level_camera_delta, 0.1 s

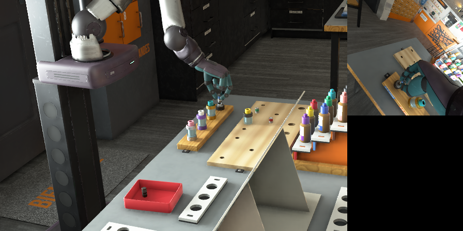R 94 668 1762, 4 100 -2, 100 -5 -7, 4, tips 15 37 124, 24 55 125, 6 57 125, -10 42 60, -22 40 54. Base. Camera 733, -3 38 92, 100 8 0

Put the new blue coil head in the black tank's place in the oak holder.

R499507500500500500496t500508498i499497499m500496498r499500500l501500500 B500500500
